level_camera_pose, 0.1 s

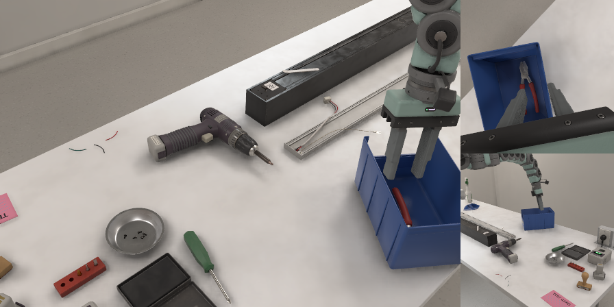R 308 585 600, -4 98 -19, -99 -6 -14, 41. Base. Camera 747, 1 68 74, 100 -1 0
R577646400496598481401494486041 B500500500

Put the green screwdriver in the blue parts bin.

R564647397493599488402491482041
